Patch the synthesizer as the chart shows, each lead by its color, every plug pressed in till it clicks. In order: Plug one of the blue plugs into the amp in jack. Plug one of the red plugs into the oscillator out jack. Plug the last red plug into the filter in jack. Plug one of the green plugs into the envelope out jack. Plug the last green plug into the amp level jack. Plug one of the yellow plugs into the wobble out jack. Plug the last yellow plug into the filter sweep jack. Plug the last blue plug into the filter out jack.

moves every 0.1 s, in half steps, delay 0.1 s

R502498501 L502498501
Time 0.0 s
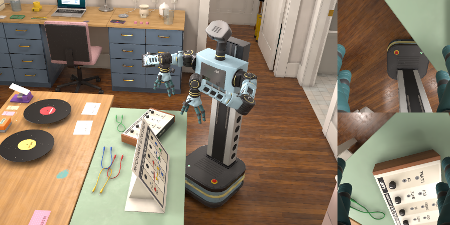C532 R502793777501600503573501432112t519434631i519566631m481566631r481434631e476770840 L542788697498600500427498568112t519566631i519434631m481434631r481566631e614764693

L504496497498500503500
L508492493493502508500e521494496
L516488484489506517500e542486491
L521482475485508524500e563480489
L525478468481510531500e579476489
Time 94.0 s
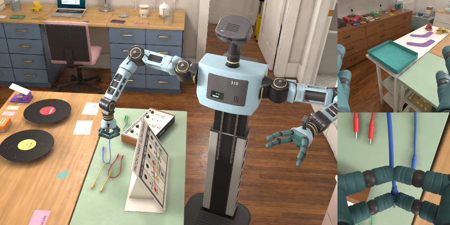C532 R429812676501600497400501493000t519494608i519506608m481508609r481493609e468703716 L611702520423514438437499578112t519566631i519434631m481434631r481566631e702702614

R502442501e500444500 L502442501e500442500
R502444501e500446500 L503444502e500446500
R502446501e500448500 L503448502e500448500
R502448501e498448499 L503448504e500448500
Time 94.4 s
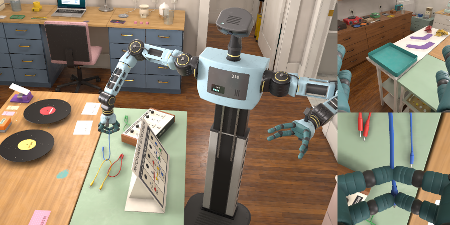C532 R429803676501600497400501493000t519494608i519506608m481508609r481493609e468695716 L610694520423514438437499578112t519566631i519434631m481434631r481566631e702694614

R501444503e498446499 L501444503e500444500
R501440503e498442499 L501440503e500440500
R501440503e499440497 L502440501e500438500
R502446501m500488490e497444496 L503446502e500440500
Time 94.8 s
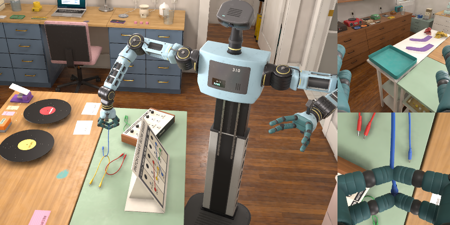C532 R429795676501600497400501493000t519494608i519505608m481506607r481496607e468686716 L610685520423514438437499578112t519566631i519434631m481434631r481566631e702685614

R503460502e497452494 L503458502e502448501
R503474502
hold
hold
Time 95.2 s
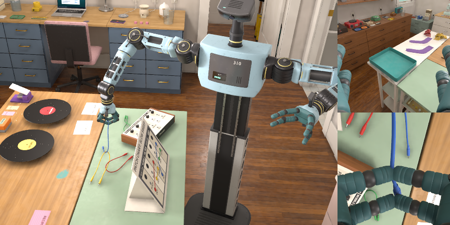C532 R429789676501600497400501493000t519494608i519505608m481506607r481496607e467680715 L611679520423514438437499578112t519566631i519434631m481434631r481566631e702679614

hold
hold
Rt500509493 L503496504
hold
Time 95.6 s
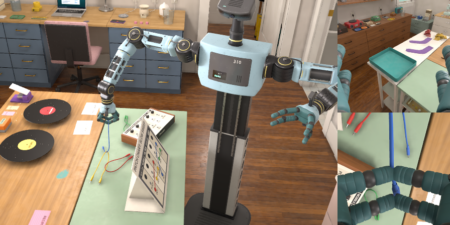C532 R429789676501600497400501493000t519495608i519505608m481506607r481496607e467680715 L610679520423514438437499578112t519566631i519434631m481434631r481566631e702679614

hold
hold
hold
hold
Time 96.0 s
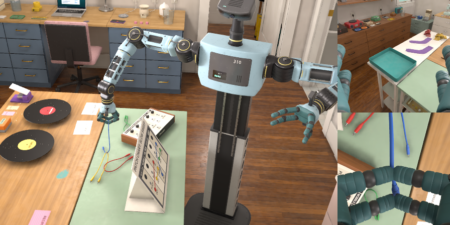C532 R429789676501600497400501493000t519495608i519505608m481506607r481496607e467680715 L611679520423514438437499578112t519566631i519434631m481434631r481566631e702679614

hold
hold
hold
R500488500
R499478497
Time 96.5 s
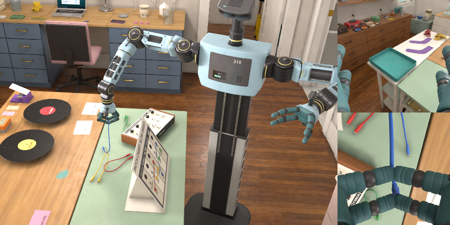C532 R429789676501600497400501493000t519495608i519505608m481506607r481496607e468680715 L610679520423514438437499578112t519566631i519434631m481434631r481566631e702679614

R499462493
R500450491
R500440491
R500436488
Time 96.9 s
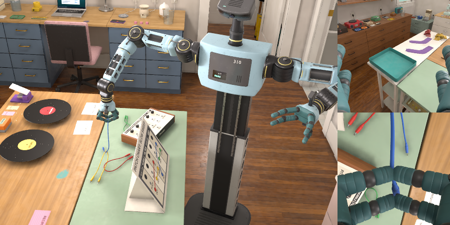C532 R428783675501600497400501493000t519495608i519505608m481506607r481496607e469678717 L610679520423514438437499578112t519566631i519434631m481434631r481566631e702679614

R499436490
R499436490
R499436490
R499436490
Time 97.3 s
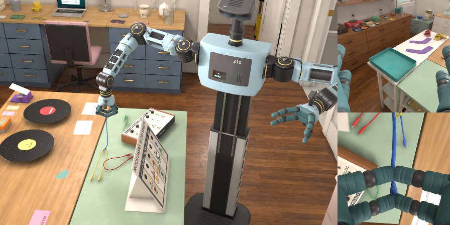C532 R428774673501600497400500493000t519495608i519505608m481506607r481496607e471675720 L611679520423514438437499578112t519566631i519434631m481434631r481566631e702679614

R499436490
R499436490
R499434490
R500434488
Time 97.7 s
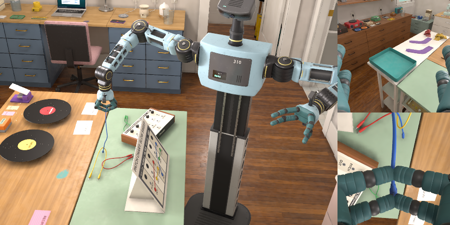C532 R428764671501600497400500493000t519495608i519505608m481506607r481496607e472673722 L610679520423514438437499578112t519566631i519434631m481434631r481566631e702679614

R500436488
R500434488
R499434490
R499436490
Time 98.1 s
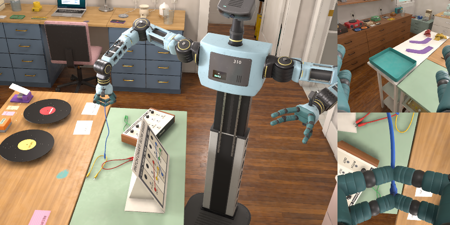C532 R427754669501600497400500493000t519495608i519505608m481506607r481496607e474671724 L610679520423514438437499578112t519566631i519434631m481434631r481566631e702679614

R500444491
R501456494
R502472497
hold
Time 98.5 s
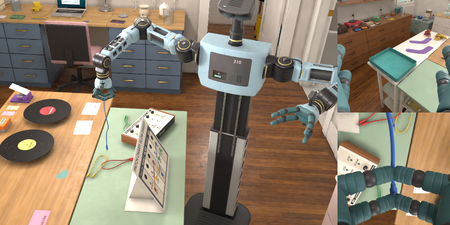C532 R427746668501600497400501493000t519495608i519505608m481506607r481496607e474670724 L611679520423514438437499578112t519566631i519434631m481434631r481566631e702679614

hold
hold
hold
hold
